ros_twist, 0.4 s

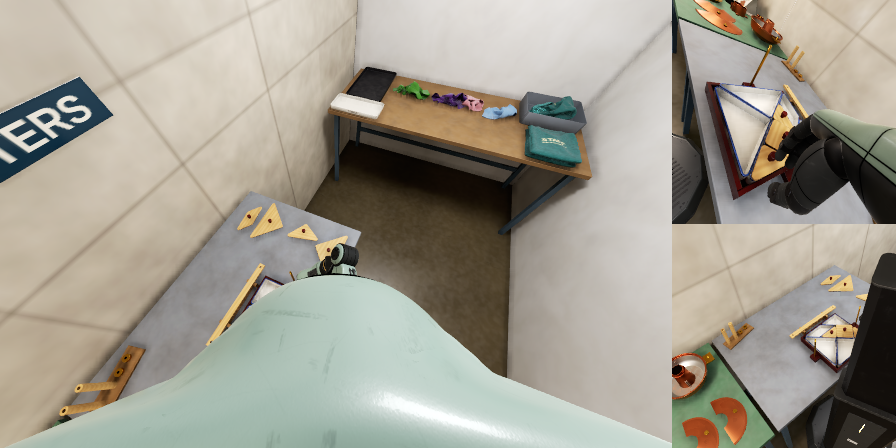R 340 86 937, 0 1 -100, -22 97 1, 32, tips 20 30 148, 31 82 150, 8 81 150, -13 49 80. Base. Camera 99 -1 1808, 54 -1 -84, -1 -100 0

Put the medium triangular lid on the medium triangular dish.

twist: {linear: {x: 0.105, y: -0.094, z: 0.002}, angular: {x: -0.01, y: -0.02, z: -0.69}}
gripper: {position: 0.032}
thumb: {thumb_x: 0.000, thumb_y: 0.000, thumb_z: 0.000}
index: {index_x: 0.000, index_y: 0.000, index_z: 0.000}
middle: {middle_x: 0.000, middle_y: 0.000, middle_z: 0.000}
ring: {ring_x: 0.000, ring_y: 0.000, ring_z: 0.000}
cmd_vel: {linear: {x: 0.000, y: 0.000}, angular: {z: 0.000}}
